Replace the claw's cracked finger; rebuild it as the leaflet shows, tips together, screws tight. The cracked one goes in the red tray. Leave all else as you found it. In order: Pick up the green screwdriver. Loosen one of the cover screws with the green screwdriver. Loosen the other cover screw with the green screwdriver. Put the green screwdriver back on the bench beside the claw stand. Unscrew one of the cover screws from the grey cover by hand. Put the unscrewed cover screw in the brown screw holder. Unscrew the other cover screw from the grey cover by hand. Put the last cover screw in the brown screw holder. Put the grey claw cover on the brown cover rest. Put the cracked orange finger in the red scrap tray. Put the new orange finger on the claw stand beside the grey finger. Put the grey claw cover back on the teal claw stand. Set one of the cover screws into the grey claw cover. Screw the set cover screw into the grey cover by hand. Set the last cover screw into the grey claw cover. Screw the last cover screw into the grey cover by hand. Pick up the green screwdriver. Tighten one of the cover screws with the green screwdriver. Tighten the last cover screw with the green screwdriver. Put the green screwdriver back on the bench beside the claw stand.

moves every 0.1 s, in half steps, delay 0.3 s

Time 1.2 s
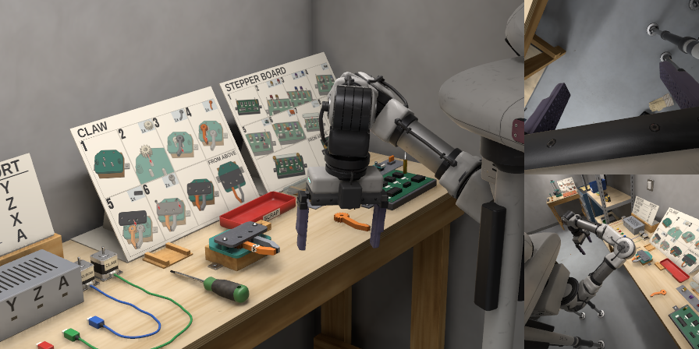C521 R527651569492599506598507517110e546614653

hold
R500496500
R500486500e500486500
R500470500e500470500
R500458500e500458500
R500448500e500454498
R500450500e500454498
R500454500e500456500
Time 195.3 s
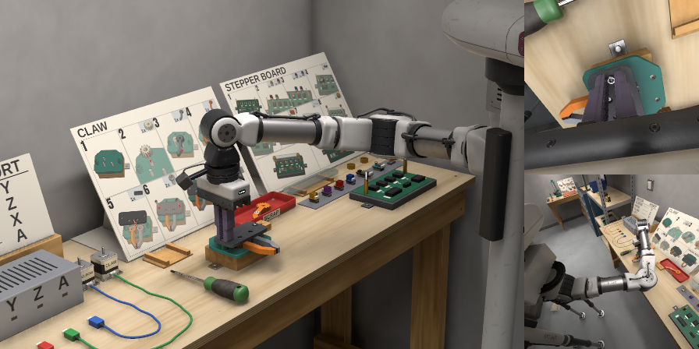C521 R477685652500600500431500573010e561641680

hold
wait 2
R500484500
R500468498500496500500
R500468494506474504500e500476504
R501478488509448509500e504478506
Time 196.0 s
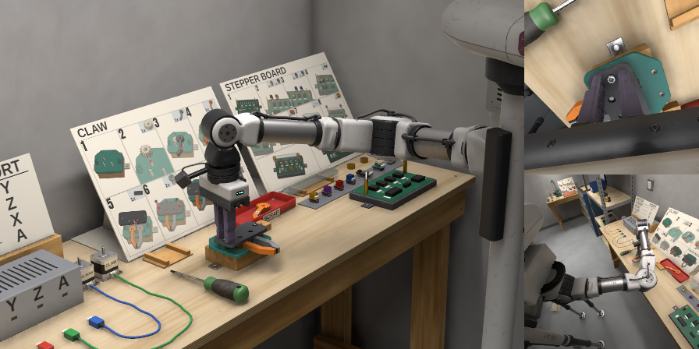C521 R477685652500600500440500580018e562642680

R501488484515428509500e509482509
R501496482517418509536e511488509
R501498482521414509500e511486509
R501500480524414508500e511482509
R501500480528414504500e508480507
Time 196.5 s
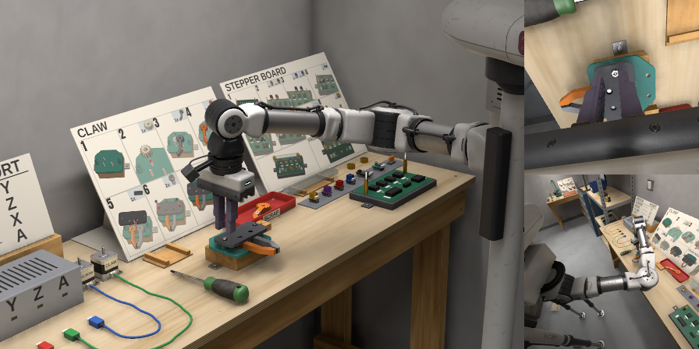C521 R477679649494600506417492555018e562637681

R501498482530414500500e504476504
R501498480532416498500e504472504
R501498480532418498500e502470502
R501498480536418496500e502468502
R501498480539420493500e496462498
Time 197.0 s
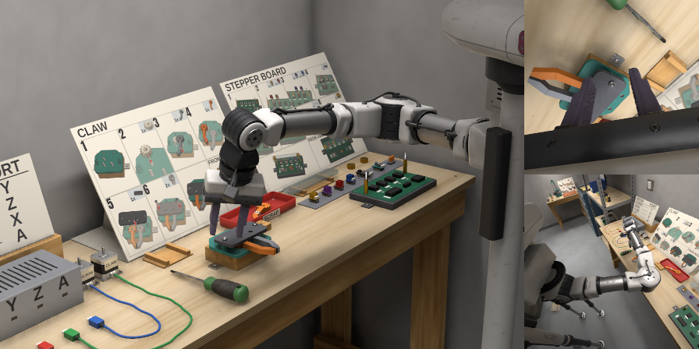C521 R477679644479596518404484476049e565632683

R501498480541422491500e494458496
R501498480543422489500e491454491
R501498480547424487500e489454489
R501498478549426487500e487448485
R503498478549428483500
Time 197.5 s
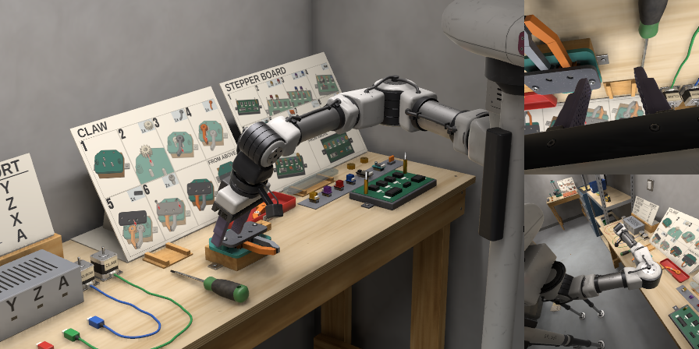C521 R478678639466589529448508415054e564623683

R503496480551430481500
R501496480554432480500e478448472
R501496480556434480500e476442466
R501496478558436478500e474456466
R503496478560438476500e474478470
